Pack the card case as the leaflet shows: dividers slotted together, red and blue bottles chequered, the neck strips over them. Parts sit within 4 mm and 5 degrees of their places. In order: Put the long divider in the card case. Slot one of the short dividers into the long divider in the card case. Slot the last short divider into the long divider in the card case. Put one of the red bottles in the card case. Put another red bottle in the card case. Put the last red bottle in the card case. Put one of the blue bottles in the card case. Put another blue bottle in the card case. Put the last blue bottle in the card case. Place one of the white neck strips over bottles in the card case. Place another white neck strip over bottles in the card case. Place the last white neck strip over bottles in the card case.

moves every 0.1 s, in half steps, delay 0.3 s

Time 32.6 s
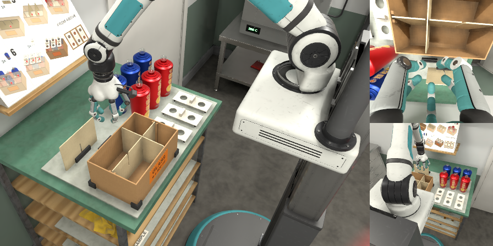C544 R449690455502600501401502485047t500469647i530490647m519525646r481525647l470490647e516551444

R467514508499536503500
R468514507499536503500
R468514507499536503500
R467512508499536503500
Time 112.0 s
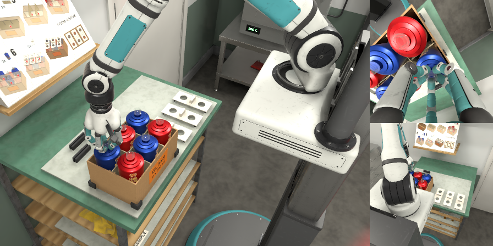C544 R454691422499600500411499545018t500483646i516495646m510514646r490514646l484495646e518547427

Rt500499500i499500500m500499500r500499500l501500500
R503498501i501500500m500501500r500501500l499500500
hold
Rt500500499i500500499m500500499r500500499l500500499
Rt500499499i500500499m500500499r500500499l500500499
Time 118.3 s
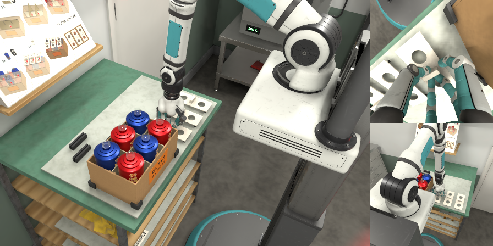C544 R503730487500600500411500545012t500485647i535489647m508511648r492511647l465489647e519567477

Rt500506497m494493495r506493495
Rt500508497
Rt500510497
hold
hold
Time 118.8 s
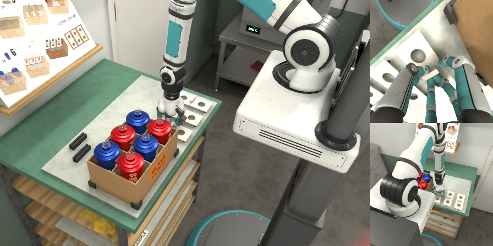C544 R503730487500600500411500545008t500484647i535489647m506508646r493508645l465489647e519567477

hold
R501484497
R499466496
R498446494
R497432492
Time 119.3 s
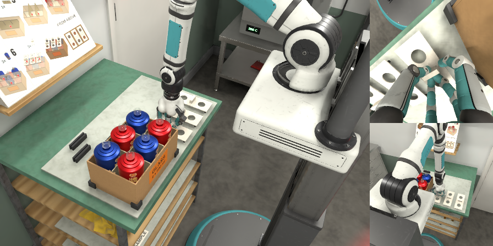C544 R503730487500600500411500545008t500485648i535489647m506509646r494508646l465489647e519566476

R496416491
R494404487
R489400481
R486402476
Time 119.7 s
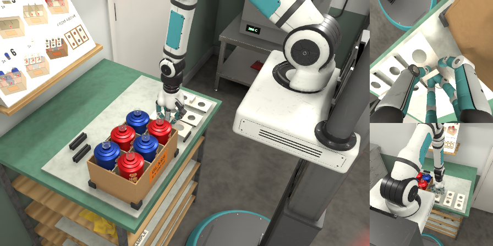C544 R502717485500600500411500545008t500485648i535489647m506508646r494508646l465489647e524553471

R480406468
R473410458
R465422446
R459438436500500500500
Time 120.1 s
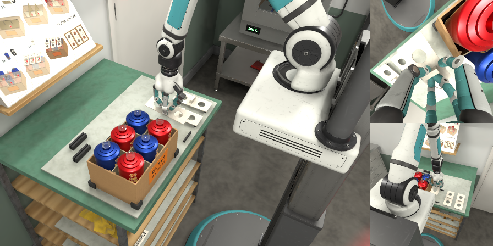C544 R498695480500600500411499545008t500485648i535489647m506508646r494508646l465489647e534536460

R456462433
R458484435
R467504448
R479516466
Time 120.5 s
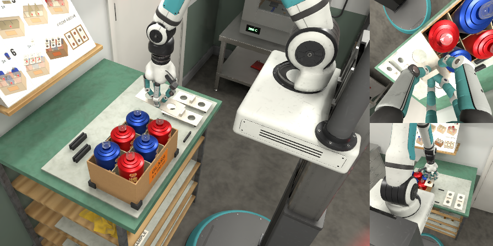C544 R490680467500600501411499545008t500485648i535489647m506508646r494508646l465489647e539529449

R491512484
R501504497
hold
R503498501
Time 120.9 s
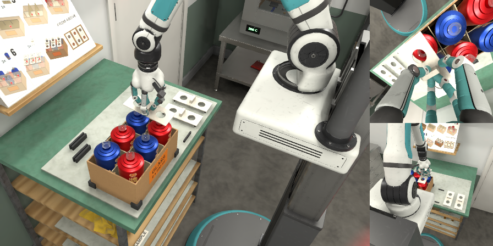C544 R483681457500600501411500545008t500485648i535489647m506508646r494508646l465489647e535531445

hold
hold
R501498504492500488500
R499498506486500480500
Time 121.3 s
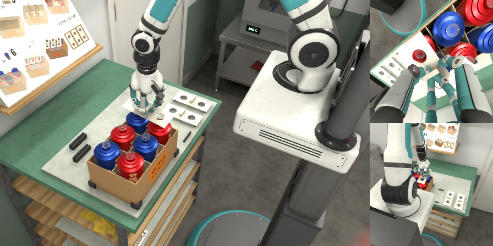C544 R483681457500600500411500545008t500485648i535489647m506508646r494508646l465489647e535531445

R498500504490500485500
hold
hold
R504496499
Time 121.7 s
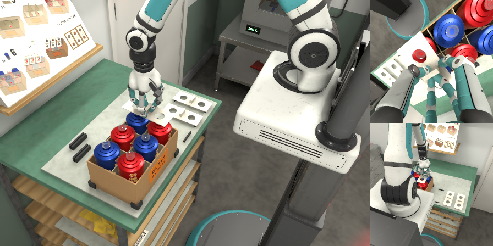C544 R483681457509599494411510545008t500485648i535489647m506508646r494508646l465489647e532534447

hold
hold
R503506501498500501500
R503512501
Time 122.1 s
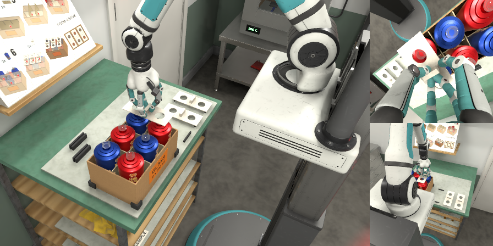C544 R483681457510599494411512545008t500485648i535489647m506508646r494508646l465489647e532534447

R504514502
R504516502
R503520501
R503524501
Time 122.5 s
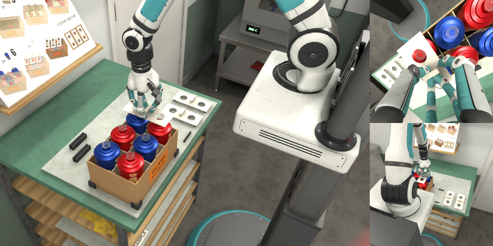C544 R483683457510599493411512545008t500485648i535489647m506508646r494508646l465489647e530536448

R503522501
R503516501
R503506501
R504500502
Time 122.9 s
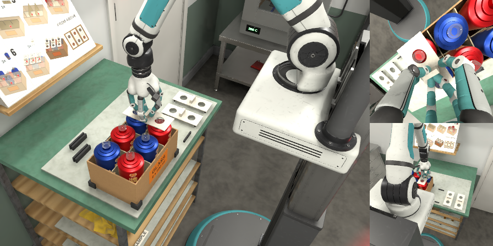C544 R483688457510599493411512545008t500485648i535489647m506508646r494508646l465489647e527539448

hold
hold
Rt500494500m502503501r498503501
hold
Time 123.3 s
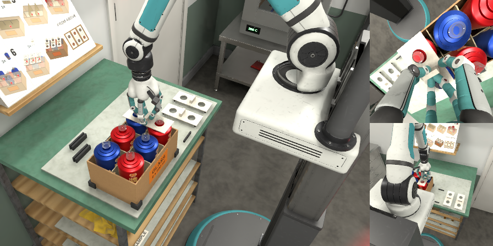C544 R483690457510599493411512545008t500485648i535489647m506508646r494508646l465489647e526540449

Rt500494499m502503500r498503500
Rt500495499m502503500r498503500
Rt500498499m502503500r498504500
Rt500501500m502504500r498504500
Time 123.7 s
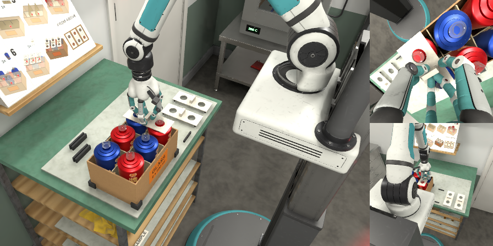C544 R483690457510599493411512545016t500479648i535489647m508511647r492511646l465489647e526540449

Rt500502500
hold
hold
R503476501t500501500
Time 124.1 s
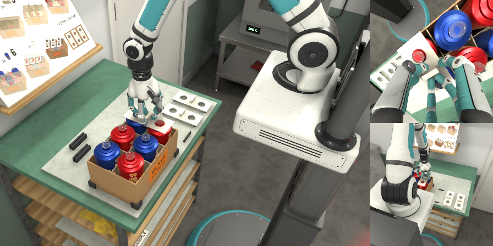C544 R483690457510599493411512545022t500479647i535489647m510515646r490515646l465489647e526540449

R505450504
R510428510
R516420520
R528426541
R540444565
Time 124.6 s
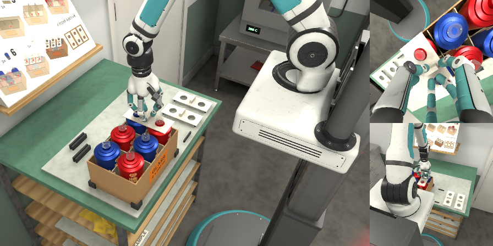C544 R483683457510599493411512545022t500480647i535489647m511515646r489515646l465489647e533534448

R550482580500500500500
R553518585501500502500
R551544581504500502500
R548558574504500502500
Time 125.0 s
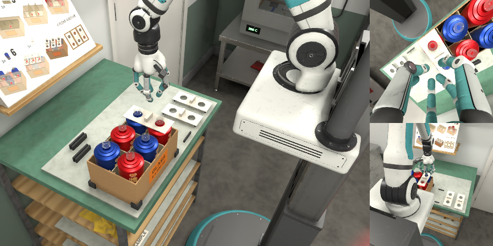C544 R490669468509599493411511545022t500480647i535489647m511515646r489515646l465489647e543527451

R545568566503500505500
R542576561506500505500
R538582556506500505500
R533586552
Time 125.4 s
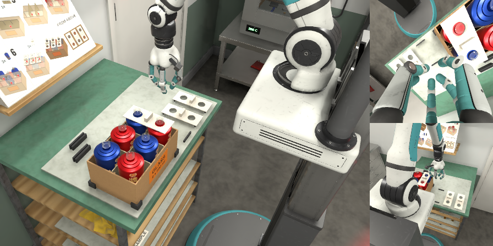C544 R500680486507600494411509545022t500480647i535489647m511515646r489515646l465489647e541532463

R530590547505500504500
R529592543506500505500
R529586538505500507500
R524576535503500505500
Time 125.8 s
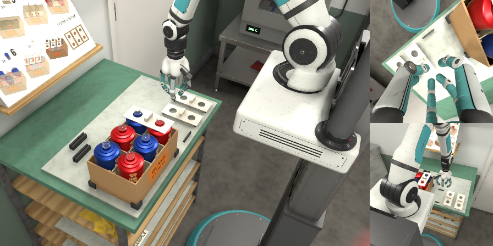C544 R508699498504600497411505545022t500480647i535489647m511515646r489515646l465489647e536544476

R519560528
R516544520
R510524510503500501500
hold
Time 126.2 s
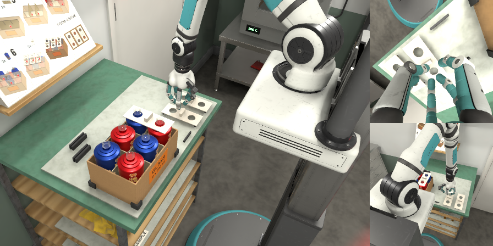C544 R513717507501600499411501545022t500480647i535489647m511515646r489515646l465489647e534558488

hold
hold
hold
hold
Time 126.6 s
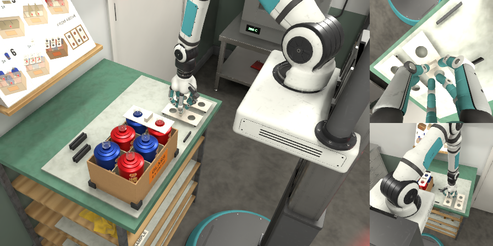C544 R514722509500600500411500545022t500480647i535489647m511515646r489515646l465489647e533561489

hold
R499500498
hold
R502498499
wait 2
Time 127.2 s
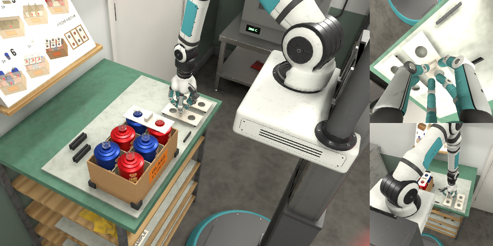C544 R514722509500600500411500545022t500480647i535489647m511515646r489515646l465489647e533561489

R502512499
R503526498
R503530501
R503528501
R502522499
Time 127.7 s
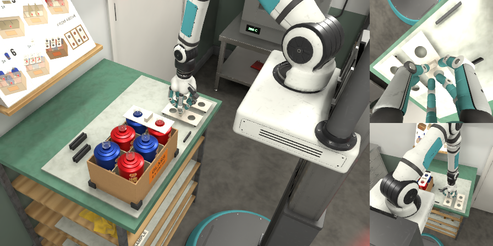C544 R514724509501600500411500545022t500480647i535489647m511515646r489515646l465489647e532564490

R503514498
R502506499
hold
hold
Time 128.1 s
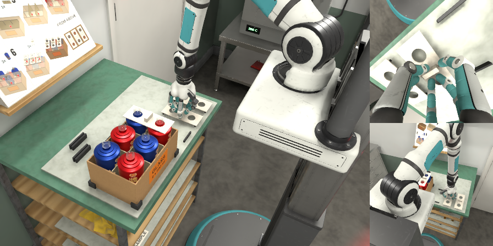C544 R514730509501600500411500545022t500480647i535489647m511515646r489515646l465489647e531568491

hold
Rt500506500m498496500r502496500
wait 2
Rm497496499r503496499
Rt500501499m497496499r503496499
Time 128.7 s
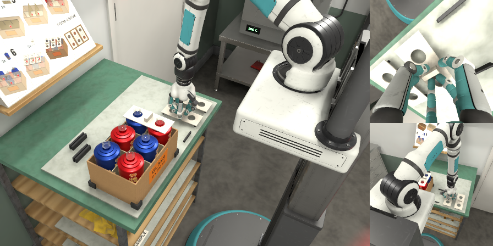C544 R514730509500600500411500545018t500483647i535489647m510514647r490514646l465489647e531569492

Rt500502499m497495499r503496499
Rt500503498m496495498r504496499
Rt500504497m496495497r504495498
Rt500505497m496495497
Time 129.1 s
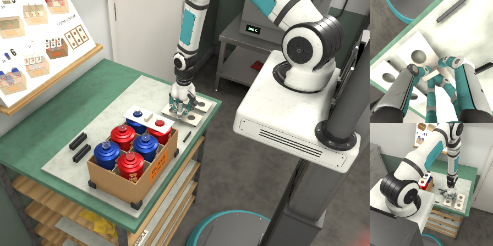C544 R514730509500600500411500545011t500485647i535489647m507510647r493510646l465489647e531569492

Rt500507496
Rt500508496
Rt500509497
R502496499
R501482497
R499464496
R500444493
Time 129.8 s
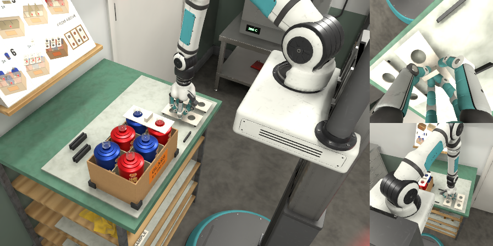C544 R514730509500600500411500545009t500486647i535489647m507509647r493509647l465489647e531568491

R498428489
R493412483
R487402475
R480402463
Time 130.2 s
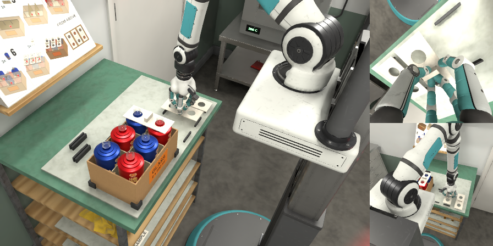C544 R513719507500600500411500545009t500486647i535489647m507510647r493510647l465489647e533558487

R474408452
R466420441
R460432431
R456444421
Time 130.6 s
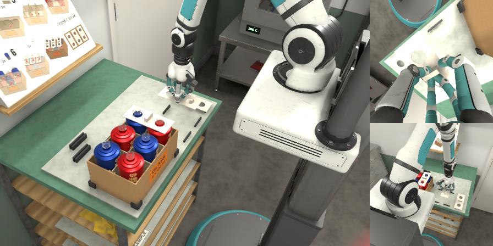C544 R509698499500600501411500546009t500486647i535489647m507510647r493510647l465489647e539541474

R454456415
R450466413
R449474411
R448476410
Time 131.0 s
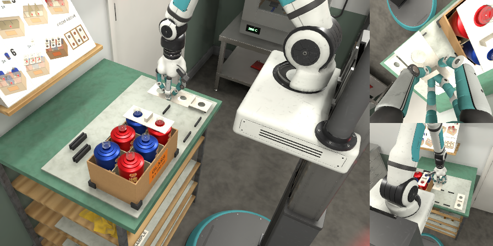C544 R499685482500600501411500546009t500486647i535489647m507510647r493510647l465489647e540532459

R449478409
R449480409499498503500
R449486411
R452498416
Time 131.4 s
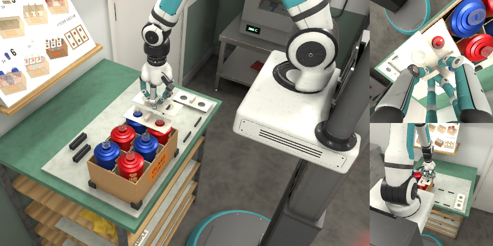C544 R487679462501600501411500546009t500486647i535489647m507510647r493510647l465489647e538529447

R458508425
R466516441
R477518460
R491512480
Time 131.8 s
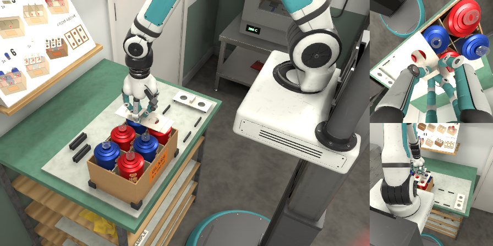C544 R476679443500600501411499545009t500486647i535489647m507510647r493510647l465489647e533532437

hold
R504498502498500501500
hold
hold
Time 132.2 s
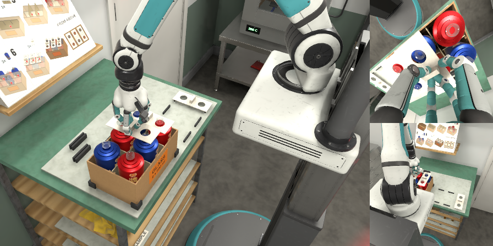C544 R473682437500600501411500545009t500486647i535489647m507510647r493510647l465489647e530534435

hold
hold
hold
R504498502
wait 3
R503502501499502498500
R503506501
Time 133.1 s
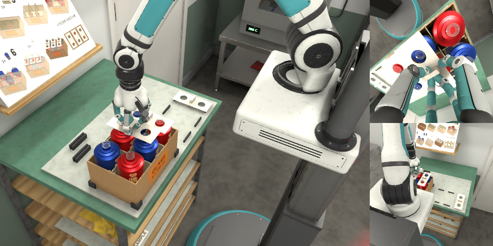C544 R473682437500600500411500545009t500486647i535489647m507510647r493510647l465489647e530534435

R503512501
R503516501
R503520501
R504524502
R504522502
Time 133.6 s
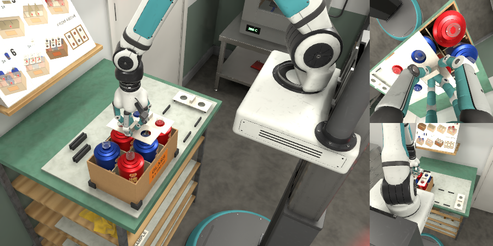C544 R473684437501600500411501546009t500486647i535489647m507510647r493510647l465489647e528536435

R503516501
hold
R503500501
hold
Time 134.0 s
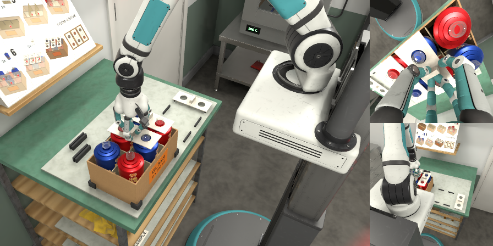C544 R473689437501600500411501546009t500486647i535489647m507510647r493510647l465489647e525539435

hold
Rt500494500m502503501r498503501
hold
Rt500494499m502503500r498503500
Rt500494499m503503500r497503500
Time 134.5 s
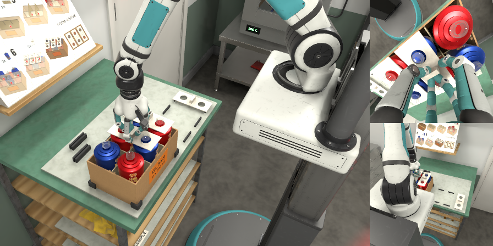C544 R473690437501600500411500546011t500485647i535489647m507510647r493510647l465489647e525539435

Rt500498500m503503500r497503500
Rm502502500r498502500
Rt500501501r500501499
Rt500502501
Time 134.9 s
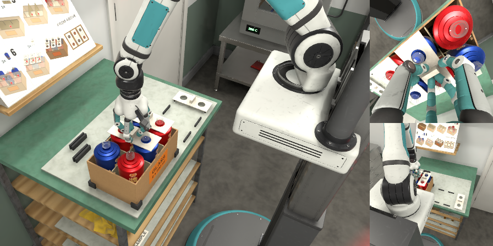C544 R473690437501600500411500546021t500478646i535489647m510514647r490514648l465489647e525539435

hold
Rt500501500
Rt500500499
Rr499500500
R503494501
R503476501m500500499
R504454502
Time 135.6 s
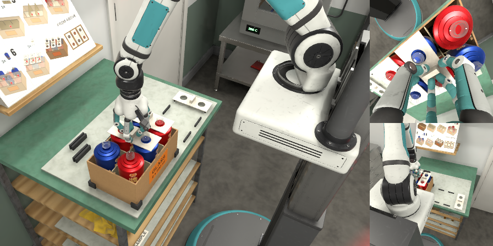C544 R473690437501600500411501546021t500480647i535489647m511515647r490514647l465489647e525539435

R506432505
R510424515
R527448542
R543482573
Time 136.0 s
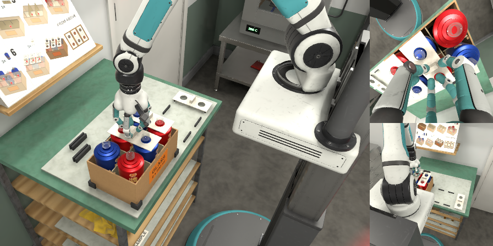C544 R473681437500600500411500546021t500480646i535489647m511514646r489514647l465489647e531534435

R550510587
R550526587
R550532584
R553532585
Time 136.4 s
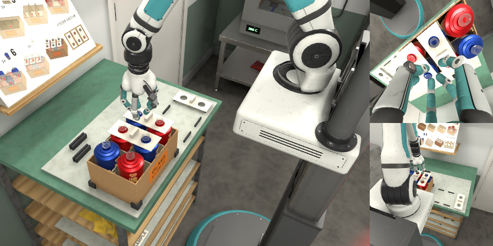C544 R481675451500600499411500546021t500480646i535489647m511514646r489514647l465489647e538529442

R552530586
R552530586
R552532586
R552534586
